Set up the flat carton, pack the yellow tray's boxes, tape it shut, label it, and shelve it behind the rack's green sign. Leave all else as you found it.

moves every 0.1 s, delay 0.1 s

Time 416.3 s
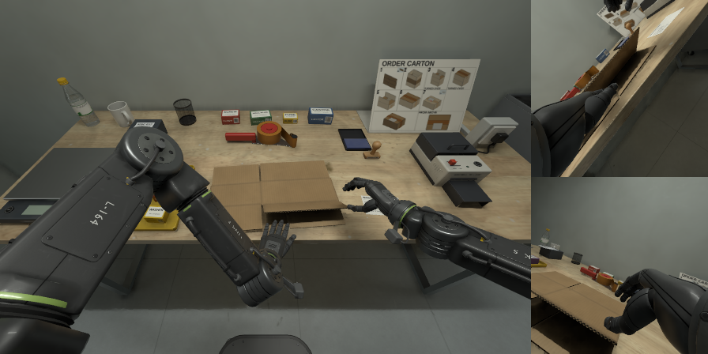C548 R558613333450576541490447584035t513516605i518563605m503563605r490564602l477565592e629569242 L510646307504599513473514405025t546413562i523379581m503371586r485378582l466396571e451560311 E500549

R501493504504503502500
R500494502503502501500
hold
R499498499501500500500
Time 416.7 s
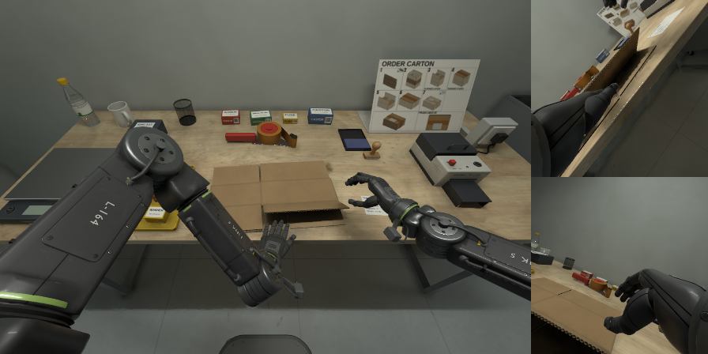C548 R559611335449573547494443582035t513516605i518563605m503563605r490564602l477565592e629570242 L510646307504599513473514405025t546413562i523379581m503371586r485378582l466396571e451561311 E500549

hold
hold
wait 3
R498499498
hold
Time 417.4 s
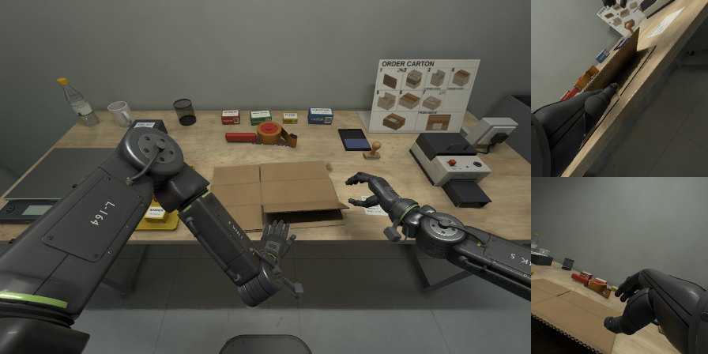C548 R559611335449572547494443582035t513516605i518563605m503563605r490564602l477565592e629570242 L510646307504599513473514405025t546413562i523379581m503371586r485378582l466396571e451561311 E500549

hold
hold
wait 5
R496512493504500500500 L495500501497505501500e487497501
R494526486507500501500 L491500503495510502500e474497500
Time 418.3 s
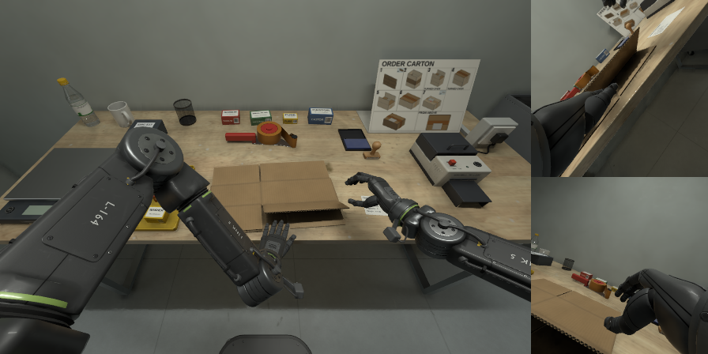C548 R559611335449572547494442581035t513516605i518563605m503563605r490564602l477565592e628571241 L510646307504599513472513405025t546413562i523379581m503371586r485378582l466396571e451560311 E500549

R493538482510501501500e479559466 L488500505493514503500e464495500
R494540482510501501500 L488499506492515503500e464494498
R497530487 L491499504494511502500
R499518492503501499500
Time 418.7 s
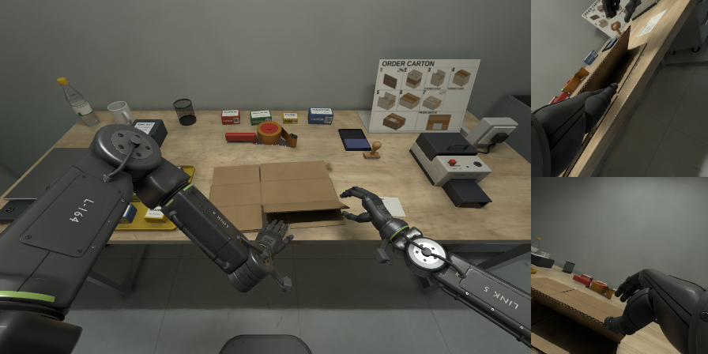C548 R557623330448566555495434575035t513516605i518563605m503563605r490564602l477565592e620591229 L507646309501600504458504410025t546413562i523379581m503371586r485378582l466396571e440559311 E500549

hold
hold
hold
hold
